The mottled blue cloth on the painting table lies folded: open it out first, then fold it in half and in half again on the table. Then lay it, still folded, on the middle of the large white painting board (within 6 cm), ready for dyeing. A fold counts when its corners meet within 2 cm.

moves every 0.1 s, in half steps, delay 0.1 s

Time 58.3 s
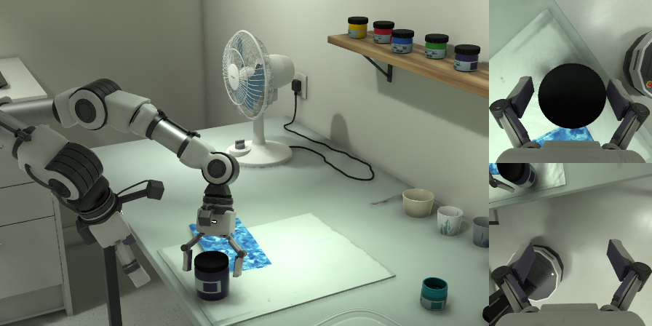C522 R451644508532591527528518406096e362568519 L481682563489591461404500527096e419605616

R474484463490532521500
R474484463490532521500
R472486463490532523500
R472486463490532523500
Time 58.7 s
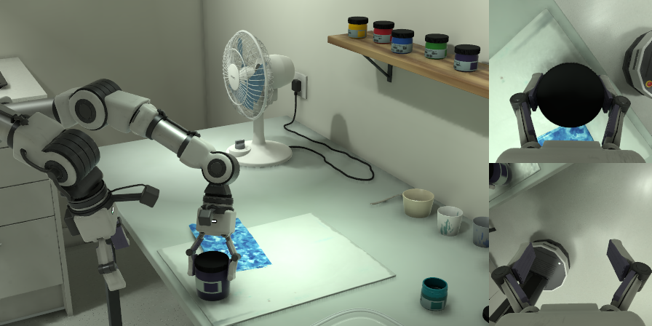C522 R445641500523596515503514401096e361567518 L481682563489591461404500527072e419605616

R474486463490530523500
R474484463490530523500
R472484463490532523500
R474486465492530521500
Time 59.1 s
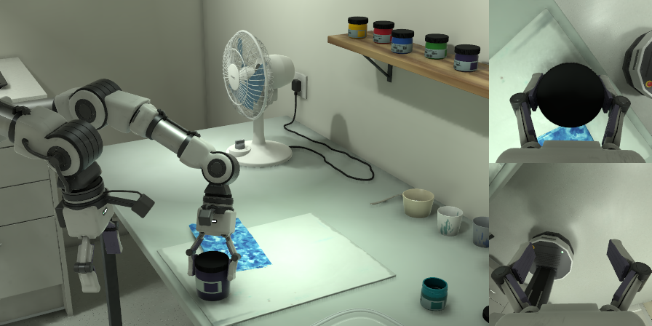C522 R440638492509599504479506402096e362569516 L481682563489591461404500527072e419605616

R483492479496518513500
R493496493497506506500
R496498501498502502500
hold
